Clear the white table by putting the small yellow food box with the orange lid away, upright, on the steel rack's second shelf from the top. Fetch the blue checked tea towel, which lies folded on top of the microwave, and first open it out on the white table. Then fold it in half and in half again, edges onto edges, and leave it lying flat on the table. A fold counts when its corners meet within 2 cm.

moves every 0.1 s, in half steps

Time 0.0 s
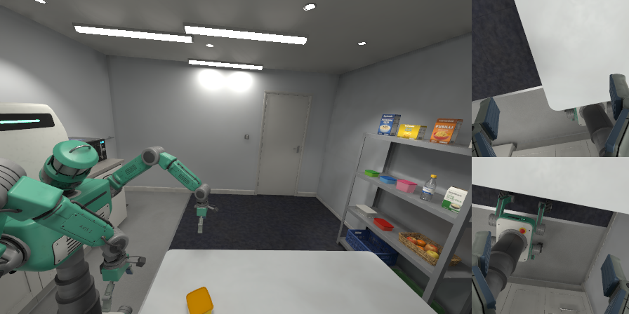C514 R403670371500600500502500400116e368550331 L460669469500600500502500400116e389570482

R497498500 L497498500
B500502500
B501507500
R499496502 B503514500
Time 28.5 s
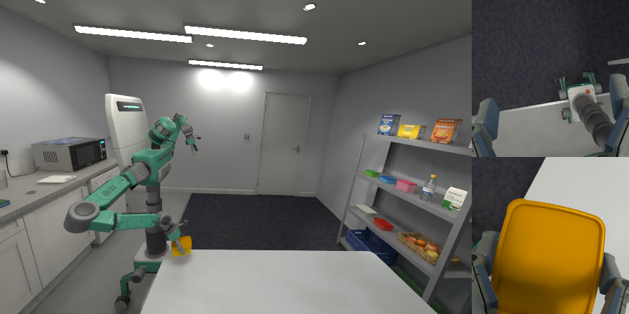C514 R436698461544588515533500405108e349618407 L420595615537593502506500400116e362529689

B532509500
B537510500
B542512500
B546513500
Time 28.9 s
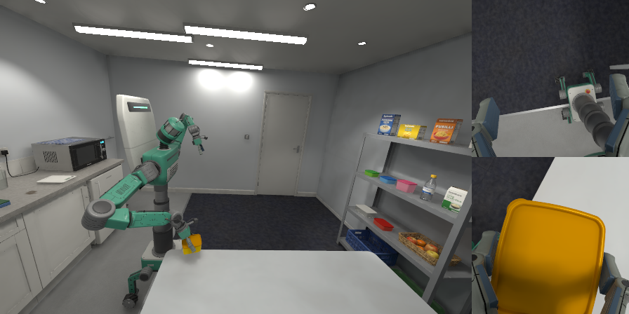C514 R451698466544588515533500405108e363618412 L434595620537593502506500400116e376530694

B550514500
B554516500
B558517500
B561518499
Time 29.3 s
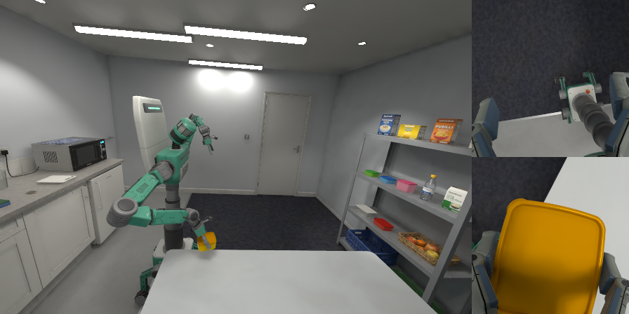C514 R472698473544588515533500405108e385618420 L455595627537593502506500400116e398529702

B565518499
B567519500
B570520500
B572521500
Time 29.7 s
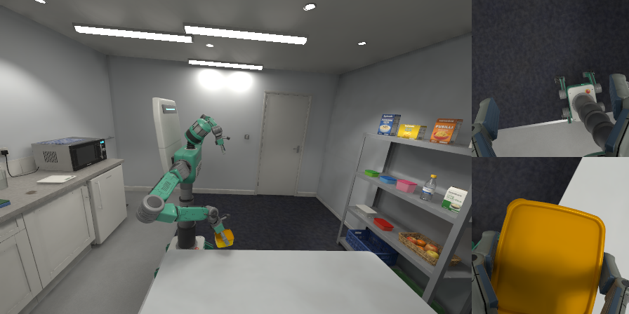C514 R499698482544588515533500405108e411618429 L482595637537593502505500400116e425529711

B574522500
B575522500
B576522500
B576522500
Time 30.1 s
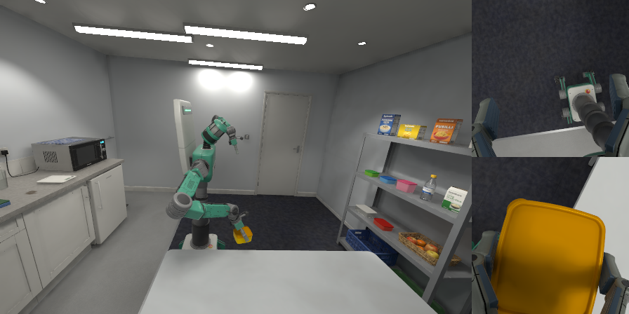C514 R529698493544588515532500405108e441618439 L513596647537593502505500400116e455529721

B576522500
B575522500
B574521500
B573521500
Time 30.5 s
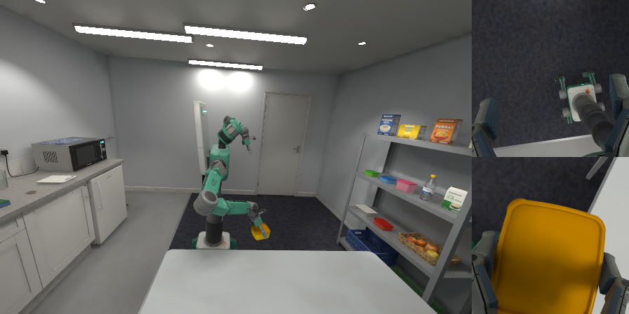C514 R560698504544588515532500405108e472618450 L543596658537593502505500400116e486529732

B572520500
B570520500
B568520499
B565519499
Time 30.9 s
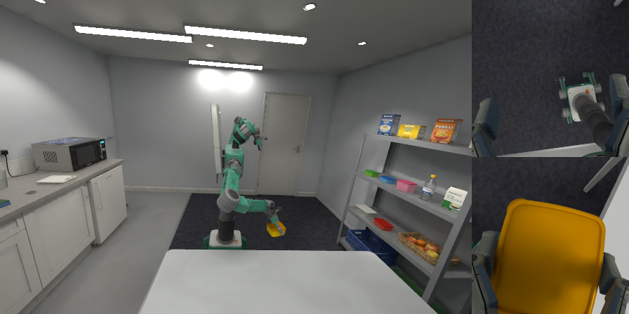C514 R588698513544588515532500405108e500618460 L572596667537593502505500400116e514529741

B562518500
B558517500
B554516500
B550514500
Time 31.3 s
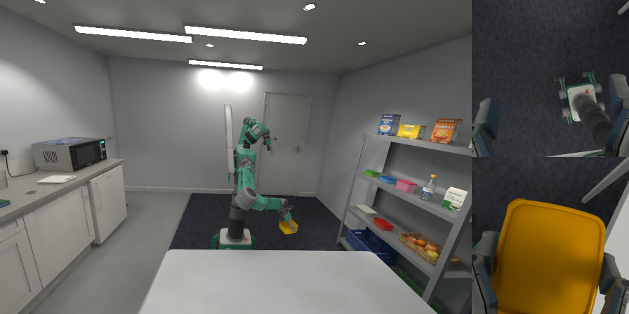C514 R612698522544589515532500405108e524618468 L596596676537593502505500400116e538529749

B546513500
B541512500
B537511500
B532509500
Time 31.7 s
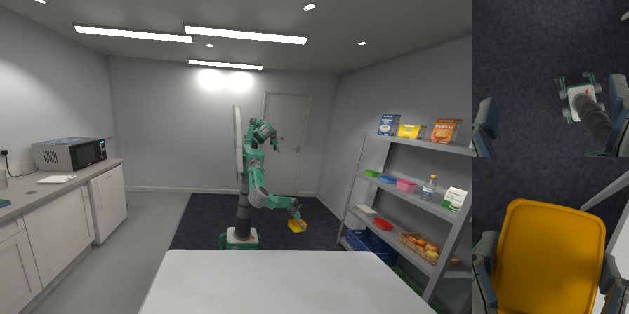C514 R630698527544588515532500405108e541618474 L613596681537593502505500400116e555529755

B527508500
B521506500
B516505500
B510503500
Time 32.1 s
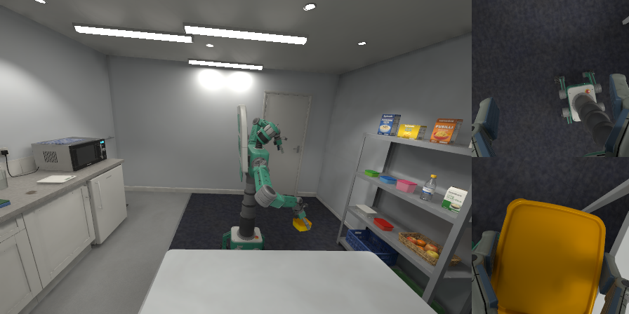C514 R639698531544589515532500405108e550618477 L623596685537593502505500400116e565529758

B505501500
B503500500
B506502500
B511504500
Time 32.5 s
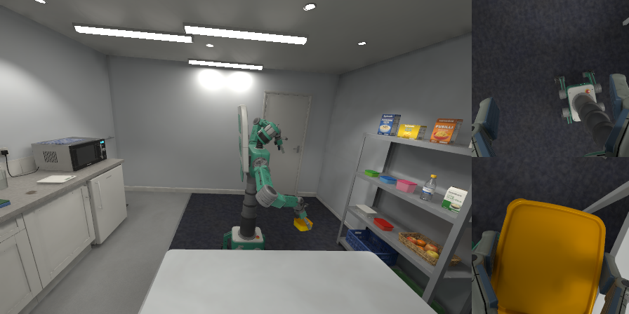C514 R640698531544588515532500405108e552619478 L624595685537593502505500400116e567529759

B517505500
B523507499
B529509499
B533510499
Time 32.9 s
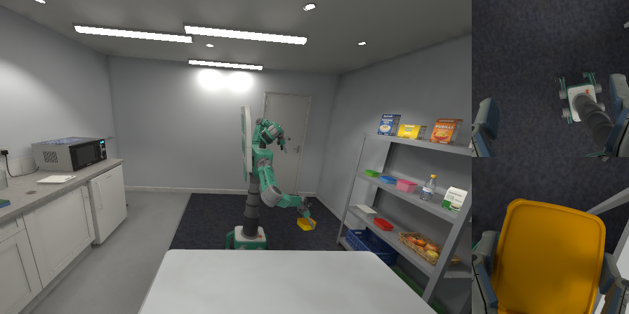C514 R649698534544588515532500405108e561618481 L633595688537593502505500400116e576530763

B538511500
B543512500
B548513499
B551514499
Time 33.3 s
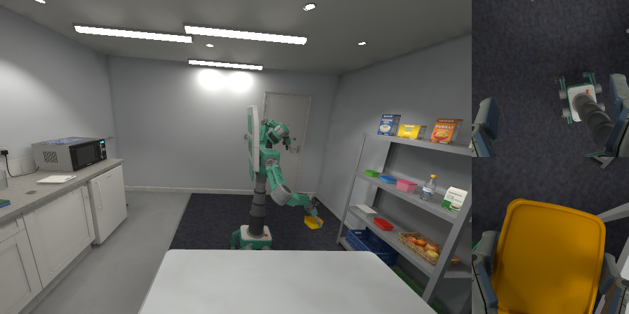C514 R666698540544588515532500405108e578618486 L650595694537593502505500400116e593529768

B555516499
B559518499
B563518499
B566519499
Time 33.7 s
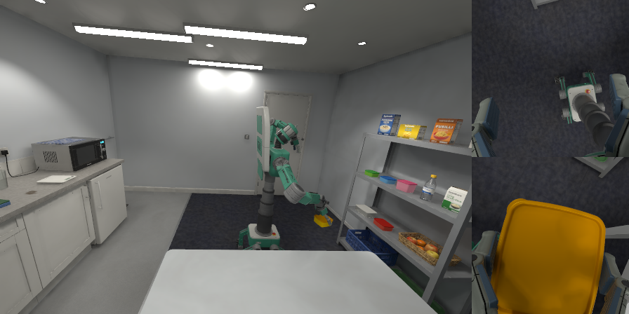C514 R689698547544588515532500405108e601618494 L673595702537593502505500400116e616530776

B569520499
B570521499
B572521499
B574521499
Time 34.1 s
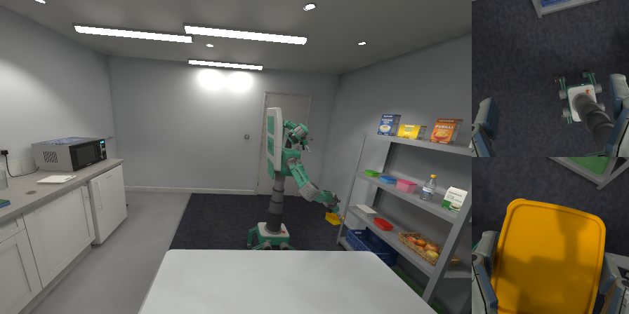C514 R717698557544588515532500405108e629618504 L702595711537593502504500400116e645529786

B575521499
B575522499
B576522499
B575522499
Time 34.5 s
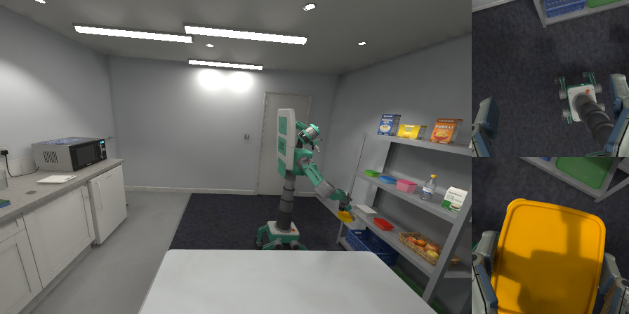C514 R747698566544588515531500405108e659618514 L733596721537593502504500400116e676529795

B576522499
B574522499
B573521499
B571520499
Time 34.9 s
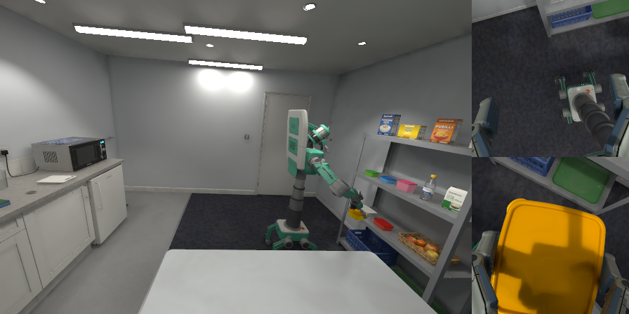C514 R777698576544589514531500405108e688618524 L763596731537593501504500400116e706529805

B569520499
B566519499
B563519499
B561518499
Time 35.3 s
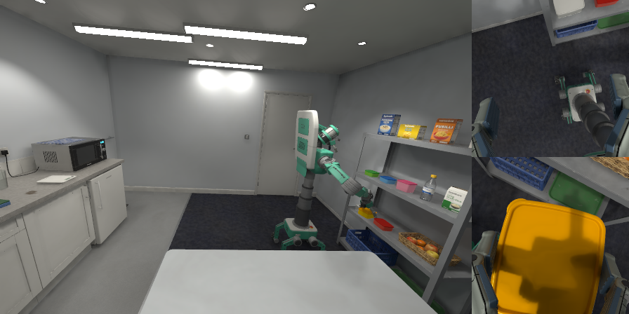C514 R804698585544588514531500405108e715618533 L791596739537593501504500400116e734529814

B557517499
B553515499
B548514500
B544512500
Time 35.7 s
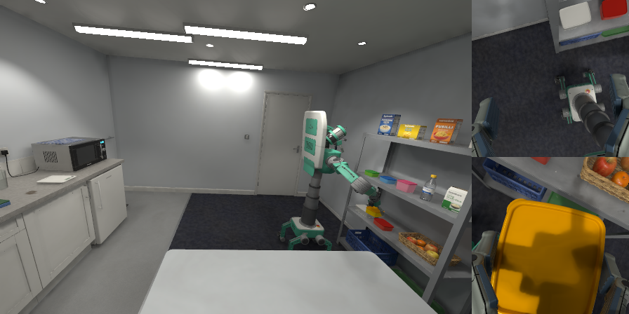C514 R826698592544589514531500405108e737618540 L813596747537593501503500400116e756529821

B540511499
B535510499
B530509500
B524507500
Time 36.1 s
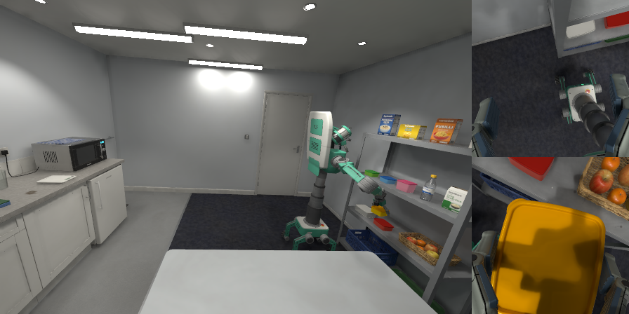C514 R841698596544589514530500405108e751618545 L828596751537593501503500400116e771529826

B519506500
B513504500
B508502500
hold
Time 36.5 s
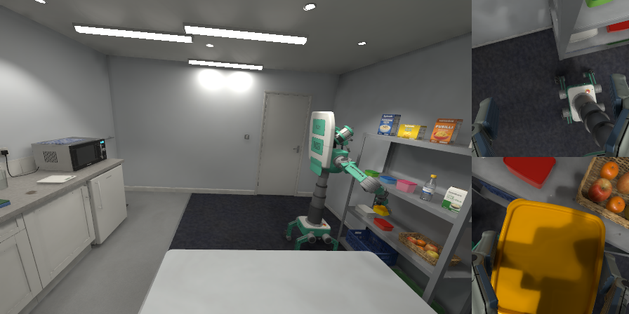C514 R847698599544589514530500405108e757618547 L834596753537593501503500400116e777529828

hold
hold
hold
hold
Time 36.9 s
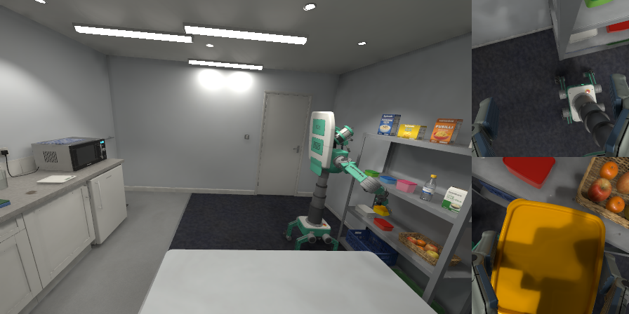C514 R846698598545588514530500405108e757618547 L833595752537593501503500400116e778529827

hold
hold
hold
hold
R500484503
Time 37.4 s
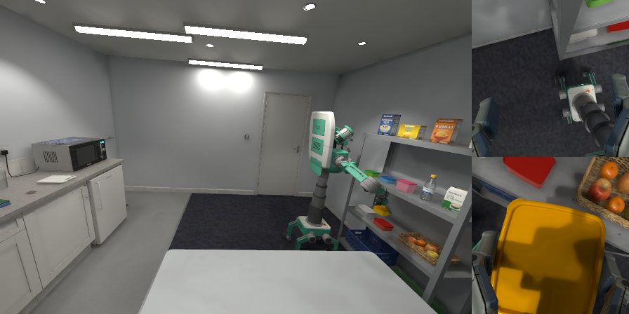C514 R847698598544588514530500405108e757618547 L834596753537593501503500400116e778529828

R503466502500502500500
R509438502
R515414503500504500500
R517396507500506500500
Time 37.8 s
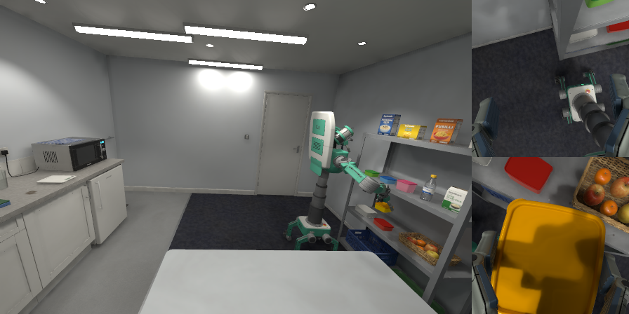C514 R849687598545588514529500404108e755619547 L833595753537593501503500400116e778529828

R517388510500506500500
R515386516498506499500
R513384522
R510384527500504500500
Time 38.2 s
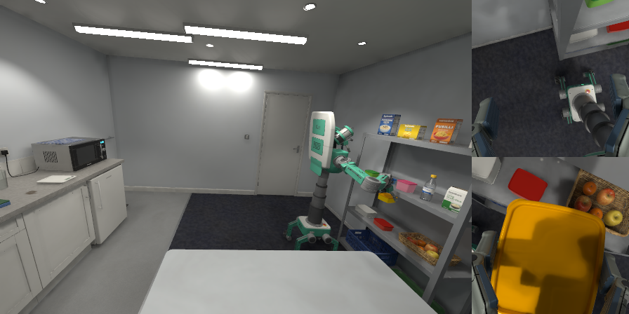C514 R852664601546588511525500403108e758618546 L834596753537593501503500400116e778529828

R509386529500506500500
R509388532500506500500
R511392536500506500500
R514408548500506500500
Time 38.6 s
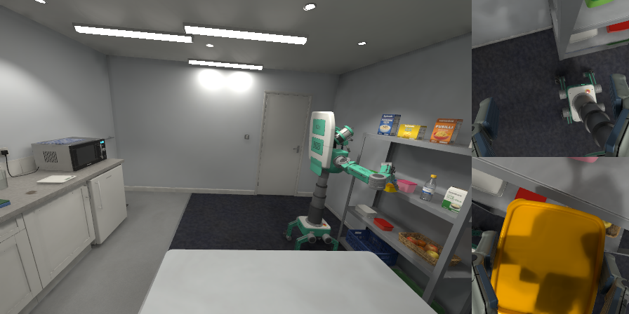C514 R854642607546588510521500402108e769609546 L834596753537593501503500400116e778529828

R520428564500506500500
R527450585500508500500
R533468599500508500500
R535480608501510498500
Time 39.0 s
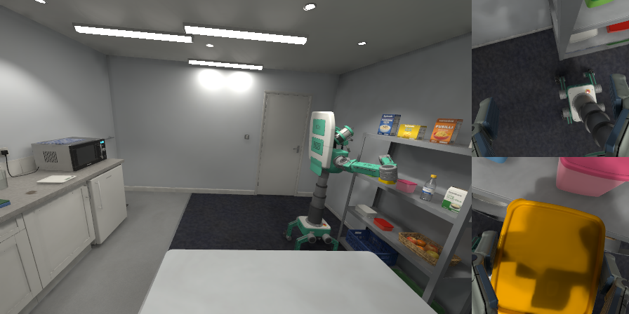C514 R860631623546589507515499401107e788590550 L834595753537593501503500400116e777529828

R535482611501510498500
R534482609501508498500
R535482608500508500500e601428585
R546482596501508498500e590448584
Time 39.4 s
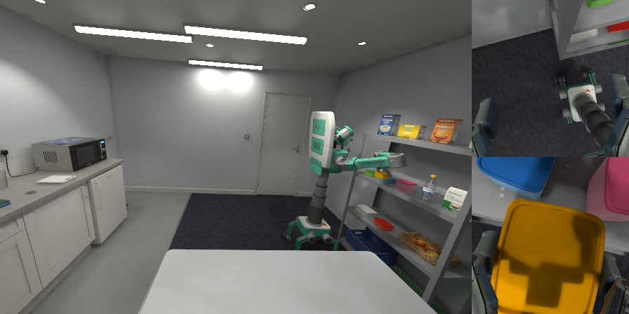C514 R867628645547588503508499400107e810572566 L834596753537593501503500400116e777529828

R558486580501506498500
R577490554
R595494530
R608496512501500498500e546510542
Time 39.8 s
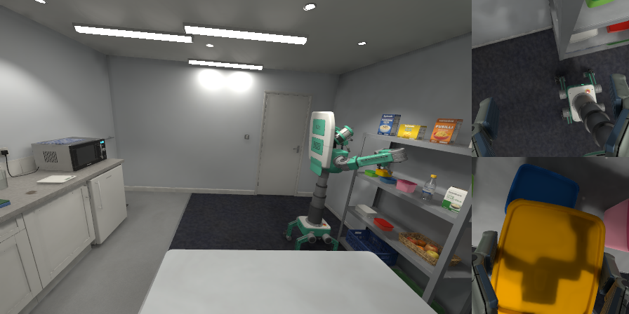C514 R883626658546589502505499400107e823566580 L834596753537593501503500400116e777529827

R612498506e547518540
R614500504501500498500e545518543
R616500504e546516549
R616498504e546520552
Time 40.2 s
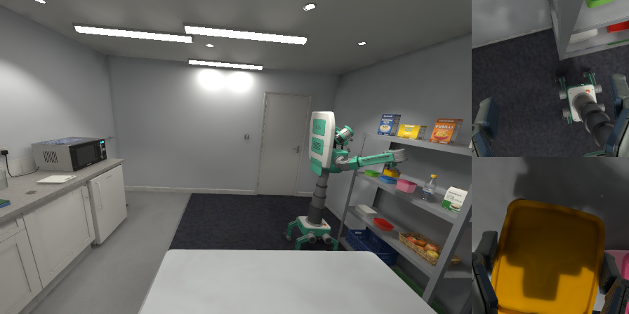C514 R906627660546589502505500400107e833569589 L834596753537593501503500400116e777529827

R615496503e547522557
R615498503e545524563
R614500504e546530569
R605506503e545536570
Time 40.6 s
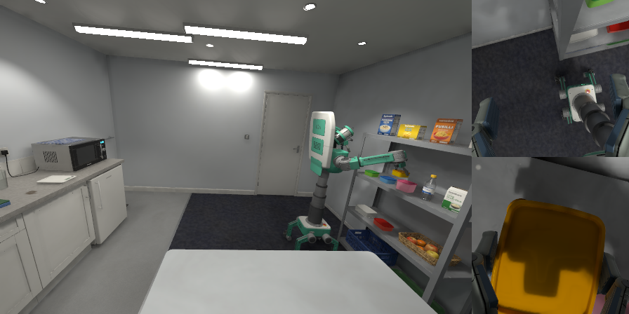C514 R930627661546589503505500400107e842573602 L834596753537593501503500400116e777529827

R590514499e540542564
R565534496
R539552494
R516562492
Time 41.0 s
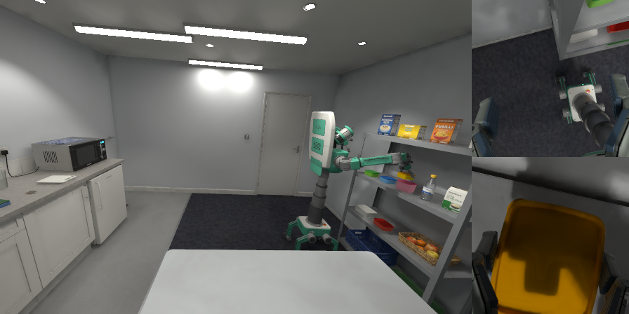C514 R944634663546589503505500400107e849581613 L834596753537593501503500400116e777529828

R503560492
R498550493
R498534496
R497520498e504520501
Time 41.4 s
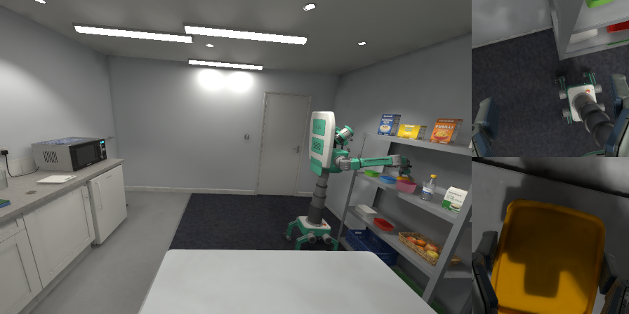C514 R945645662547588502505500400107e850585613 L834596753537593501503500400116e777529828

R496510499
R497502498
hold
hold
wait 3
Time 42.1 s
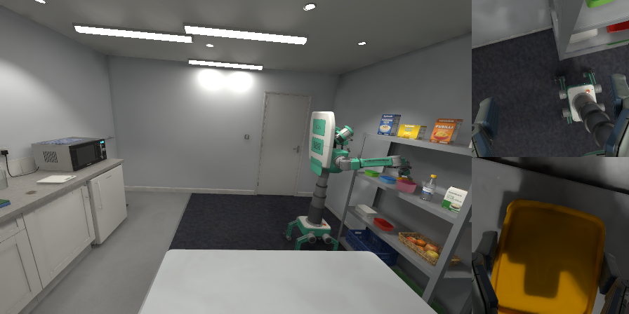C514 R945647662547588502505500400107e850586612 L834596753537593501503500400116e777529828

R495498496
hold
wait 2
R498498499500500500504
hold
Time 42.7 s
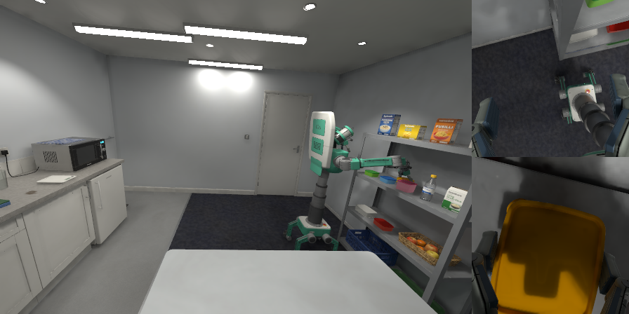C514 R945647661547588502505500400107e850586612 L833596753537593501503500400116e777529828

R498498499500500500510
R497498500500500500503
hold
hold
hold
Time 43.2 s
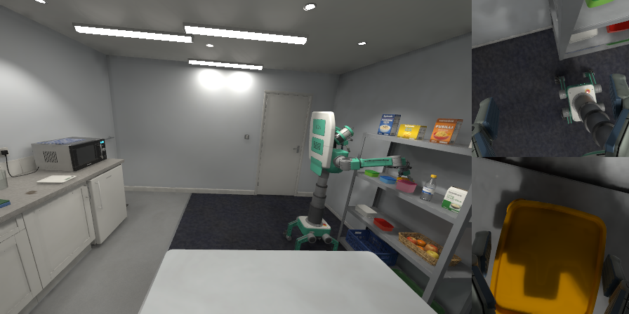C514 R945647661547588502505500400116e850586612 L834596753537593501503500400116e777529828

R496496499500500500510
R496492499
R491482498
R484470498
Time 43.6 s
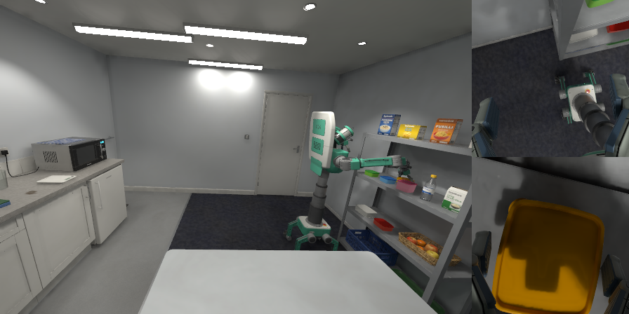C514 R944645661547588502505500400116e850586611 L834596753537593501503500400116e777529828

R471454499
R460440497
R445430497e476464465
R434428496
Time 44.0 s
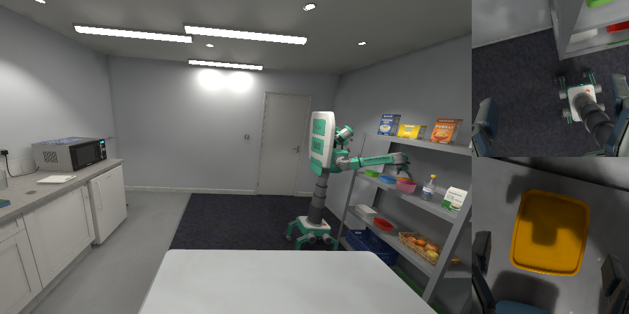C514 R935633661547588502505500400116e846578606 L834596753537593501503500400116e777529828

R420428498 L498494499e510504503
R408430499 L498490499e515508506
R400436503 L497484500e518510509
R395444507 L497478500e517510510
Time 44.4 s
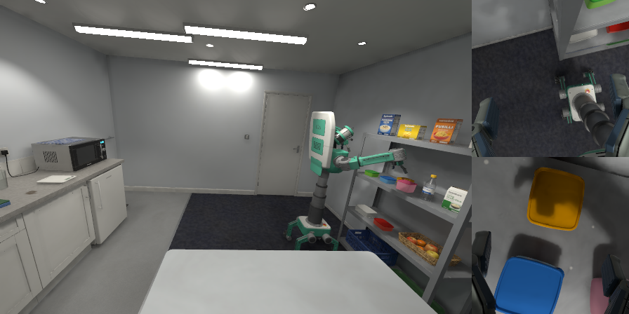C514 R917620661547588502505500400116e837569596 L834594753537593501503500400116e779530829

R391450509 L497470500e522512511
R389454512 L497468500e526516512
R389456512 L500466500e529516511
R389458512 L500468500e530516510
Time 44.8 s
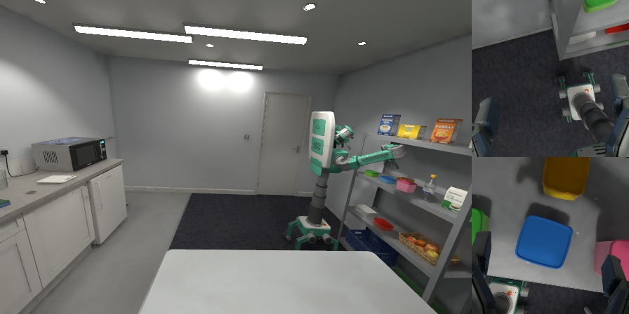C514 R894611663548588502505500400116e828561589 L834587753537593501503500400116e783533831

R390456514 L499466502e528516509
R389456515 L497466500e530516507
R388456514 L497466500e529514504
R389456512 L500466500e530514503
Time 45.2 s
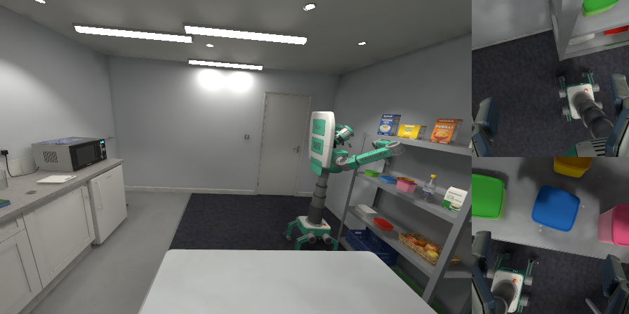C514 R872603666548588502505500400116e820555585 L834581753537593501503500400116e788536833

R392454512 L500466500e529514501
R396450513500500503491 L500464500500500500491e527512500
R407440511 L497458500e515504496
R421426509500502503475 L497450500501500498475e503494492
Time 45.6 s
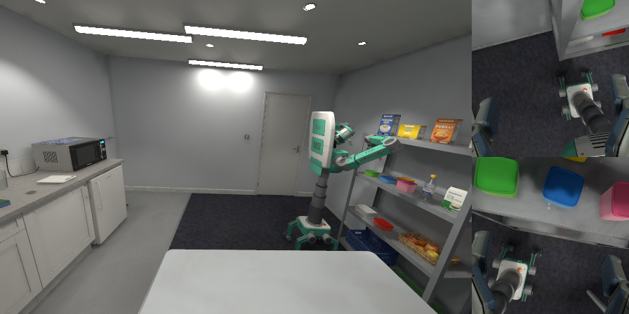C514 R853592668547588502505500400116e811548583 L834573753537593501503500400116e793538833

R441410506 L498440499
R455396504499502504463e470468513 L500434500501500496460
R466386502e474470518 L500430500501502496468
R472384501499502504481e476470522 L500430500501502496476
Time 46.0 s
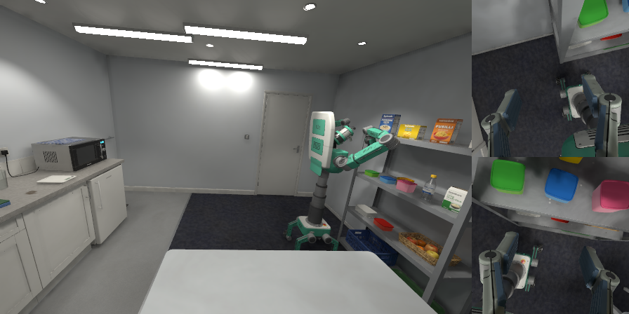C514 R844571668545589502504500400070e804541586 L834560753539592501502500400070e791535830

R472384501499502504500e477466525 L500430500
R470386500500502503483e479466529 L500430500500500497483
R473396500500502503500e480470530 L500434500501500496500
R477412501500502503495e484474528 L498444499501500496495
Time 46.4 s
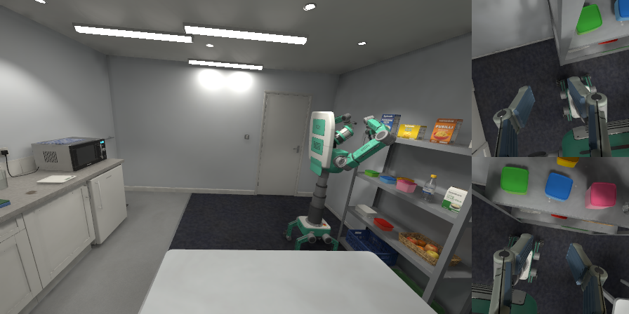C514 R839549668543590501503500400041e799535591 L835546753541591501502500400041e789532826

R484436501e489480524 L498460499
R490458500e495488516 L500474500
R494480501 L499488502
hold
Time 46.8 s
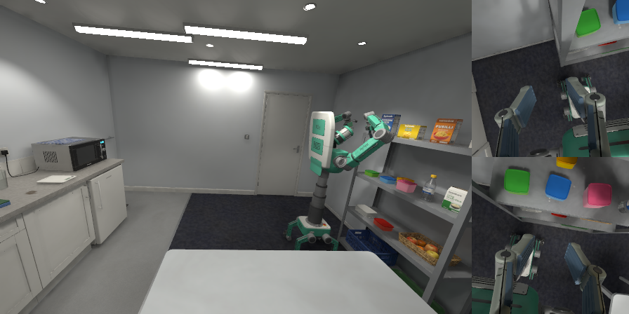C514 R837542668542591501502500400040e797532594 L835542753542591501502500400040e789530824

hold
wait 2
B498501503
B493504510
B486509522
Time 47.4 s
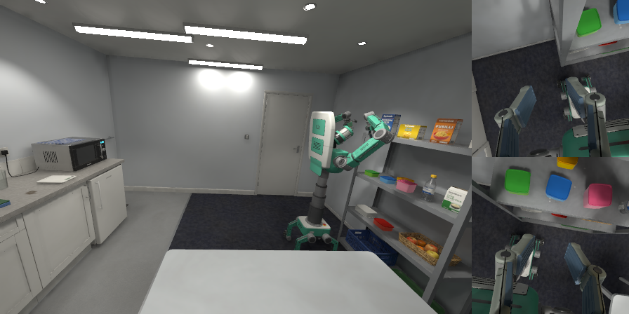C514 R837543669542591502503501400040e797532595 L834542754542591502503500400040e786530825

B478513534
B470518546
B462521555
B456524564
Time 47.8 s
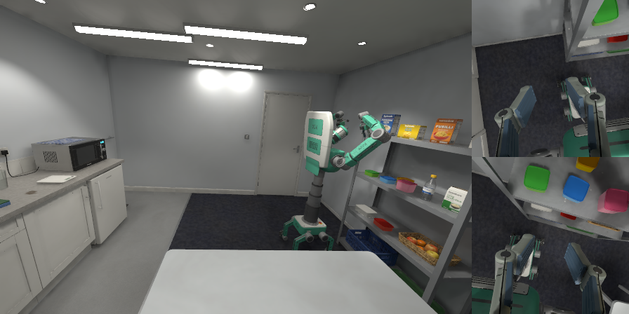C514 R829542685542591507515501401040e799531608 L816542769541591507516501401040e759531835

B452526571
B448527578
B445528582
L498496493 B443528583
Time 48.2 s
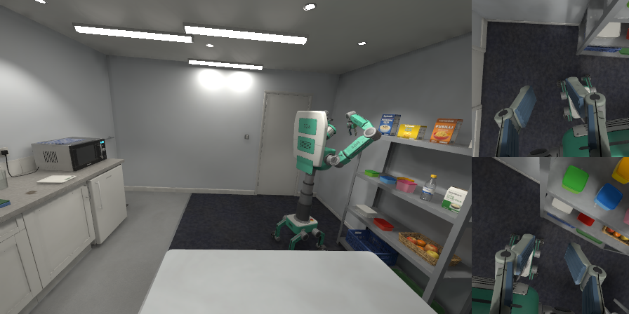C514 R811542712539591515536500407040e798532628 L780542791539591515536500407040e711530841

L496496492501500498500 B444529583
B445528581
R502498494500500500500 B448527577
B452526571
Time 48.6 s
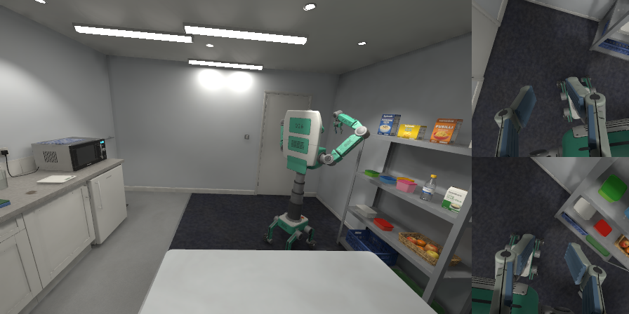C514 R785542734535591524557500418040e793532649 L736542804535591524557500418040e659530837

B457524565
B463520556
L504496495 B470516545
B477513534
